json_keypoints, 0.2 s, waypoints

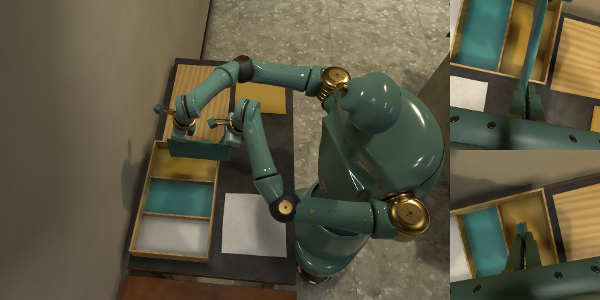R 666 -222 974, 29 -10 -95, -32 -95 0, 5. L 512 -169 974, 35 -12 -93, -32 -95 0, 4. Base. Camera 642 424 1958, -12 -50 -86, -97 23 0
{"right": {"points": [630.4, -209.7, 1088.3, 669.5, -210.3, 974.2, 661.6, -233.6, 974.2]}, "left": {"points": [469.7, -154.3, 1085.1, 508.0, -180.4, 973.7, 515.8, -157.3, 973.7]}, "base": [0.0, 0.0, 0.000]}

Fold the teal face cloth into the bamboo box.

{"right": {"points": [630.2, -209.4, 1088.4, 669.0, -211.1, 974.3, 661.8, -232.2, 974.4]}, "left": {"points": [469.6, -153.9, 1085.2, 508.4, -178.7, 973.9, 515.3, -158.3, 973.8]}, "base": [16.2, 12.6, 0.002]}
